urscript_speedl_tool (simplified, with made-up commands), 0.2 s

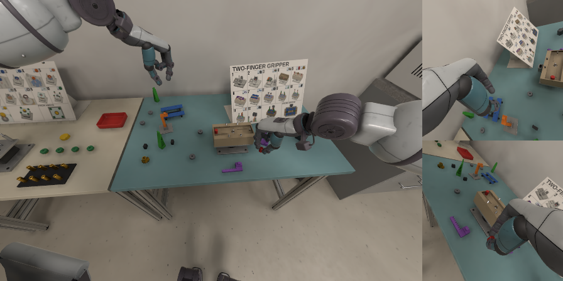R 197 441 328, -3 100 -2, -60 0 80, 1, tips 22 41 153, 25 70 156, 9 56 78. L -180 260 518, 0 100 0, -59 0 -80, 10, tips 21 -37 153, 23 -79 155, 9 -54 93. Base. Head 11 51. Camera 559, 0 77 63, 100 0 0

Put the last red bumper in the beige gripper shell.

right: speedl(in_tool([-0.048, 0.117, -0.069, 0.06, 0.03, 0.60]), a=5)
right: rq_move(255)
right: set_thumb([0.000, 0.000, 0.000])
right: set_index([0.000, 0.000, 0.000])
right: set_middle([0.000, 0.000, 0.000])
left: speedl(in_tool([0.000, 0.000, 0.000, 0.00, 0.00, 0.00]), a=5)
left: rq_move(233)
left: set_thumb([0.000, 0.000, 0.000])
left: set_index([0.000, 0.000, 0.000])
left: set_middle([0.000, 0.000, 0.000])
set_base([0.000, 0.000, 0.00])
set_head([0.00, 0.00])
